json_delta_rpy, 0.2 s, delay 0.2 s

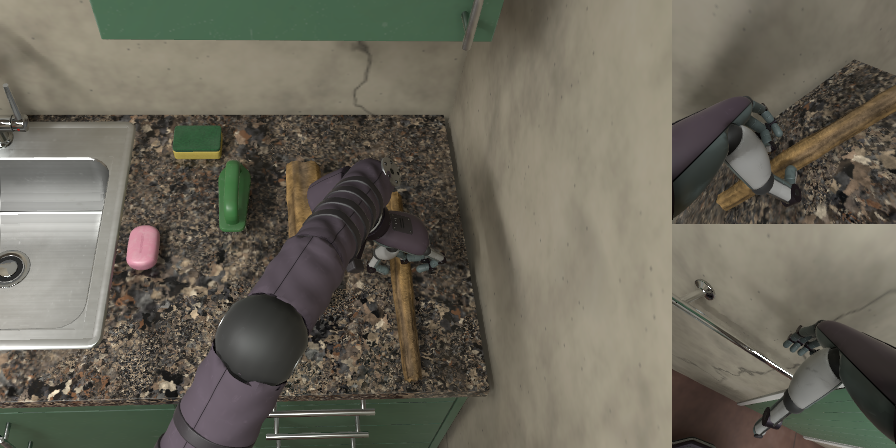R 481 91 268, 0 0 -100, 100 0 0, 114, tips 15 -24 137, 21 109 141, 4 109 141, -13 110 136, -28 111 118. L 451 686 40, 8 0 -100, -100 -1 -8, 29, tips 15 -10 122, 15 -73 122, 6 -35 80, -9 -32 70, -22 -32 63. Camera 264 99 1102, 6 55 -84, 100 -4 4

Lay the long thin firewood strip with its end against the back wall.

{"left": {"position": {"x": 0.0, "y": 0.4, "z": -9.4}}}
